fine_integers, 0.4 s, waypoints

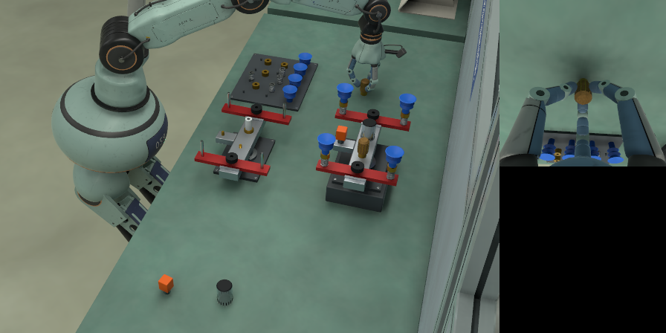R 598 258 38, 0 0 -100, -42 -91 0, 22, tips 0 -18 147, 17 10 147, -17 10 147. Base. Camera 780 -1466 1230, -22 71 -66, 96 29 -1
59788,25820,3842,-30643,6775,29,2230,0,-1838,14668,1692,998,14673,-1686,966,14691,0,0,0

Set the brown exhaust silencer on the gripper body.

59690,25653,4769,-30770,6313,-18,499,0,117,13670,-464,-301,13270,570,-333,13237,-10,0,1
